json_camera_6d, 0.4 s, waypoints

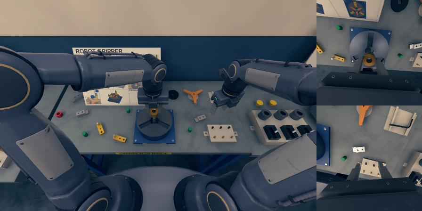R 272 18 629, 0 58 81, 94 -28 20, 53. L -18 20 599, 0 58 81, 100 0 0, 39. Base. Head 0 54. Camera 646, 0 -58 -81
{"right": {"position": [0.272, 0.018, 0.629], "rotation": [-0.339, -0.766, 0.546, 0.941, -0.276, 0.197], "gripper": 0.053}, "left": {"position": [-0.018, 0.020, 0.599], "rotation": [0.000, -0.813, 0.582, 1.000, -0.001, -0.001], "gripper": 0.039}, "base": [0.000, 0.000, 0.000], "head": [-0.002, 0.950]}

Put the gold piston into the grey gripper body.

{"right": {"position": [0.272, 0.018, 0.629], "rotation": [-0.339, -0.766, 0.546, 0.941, -0.277, 0.197], "gripper": 0.053}, "left": {"position": [-0.018, 0.038, 0.623], "rotation": [-0.001, -0.814, 0.581, 1.000, -0.002, -0.002], "gripper": 0.000}, "base": [0.000, 0.000, -0.001], "head": [-0.003, 0.950]}
